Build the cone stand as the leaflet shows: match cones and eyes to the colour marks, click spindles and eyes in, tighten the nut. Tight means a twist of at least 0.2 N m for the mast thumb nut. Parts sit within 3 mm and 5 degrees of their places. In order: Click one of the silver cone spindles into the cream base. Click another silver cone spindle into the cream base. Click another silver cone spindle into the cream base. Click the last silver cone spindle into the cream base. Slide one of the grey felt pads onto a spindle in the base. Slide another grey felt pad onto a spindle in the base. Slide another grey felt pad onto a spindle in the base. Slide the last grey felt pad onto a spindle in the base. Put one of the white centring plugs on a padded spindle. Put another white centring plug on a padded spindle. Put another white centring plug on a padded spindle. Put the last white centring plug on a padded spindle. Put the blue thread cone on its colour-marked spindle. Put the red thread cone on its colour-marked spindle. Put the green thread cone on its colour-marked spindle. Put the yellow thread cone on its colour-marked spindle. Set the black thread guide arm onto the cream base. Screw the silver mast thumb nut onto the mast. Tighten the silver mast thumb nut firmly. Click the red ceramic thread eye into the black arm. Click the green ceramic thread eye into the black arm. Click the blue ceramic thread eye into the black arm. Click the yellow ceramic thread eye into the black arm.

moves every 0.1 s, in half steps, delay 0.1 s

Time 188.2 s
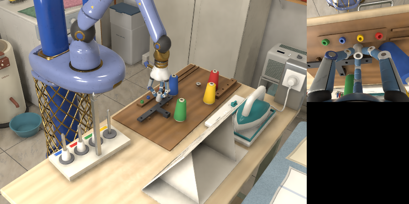C536 R518719564499600499597501526021t500482646i517510646m484509647e478592591

R500490500m510494495
R500486500i490494495m510495495
R500480500
R501470498
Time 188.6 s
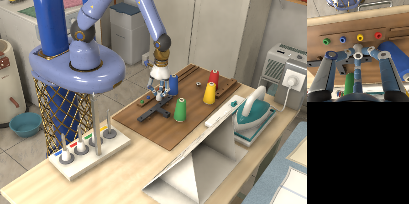C536 R518718564499600499597501526020t500483646i516510646m485509646e477591592

R501472498
hold
R500496500
hold
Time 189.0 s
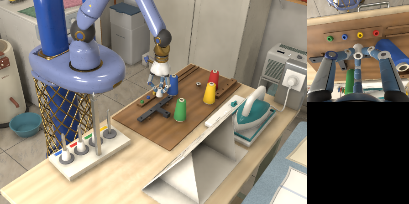C536 R518713564499600499597501526020t500483646i517510646m485509646e474589593

hold
R487474489
R474450473
R458450449
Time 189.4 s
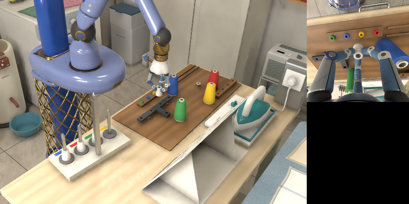C536 R517709562499600499597501526020t500483646i517510646m485509646e472588593

R447462432
R442468423
R441466421
R440464418
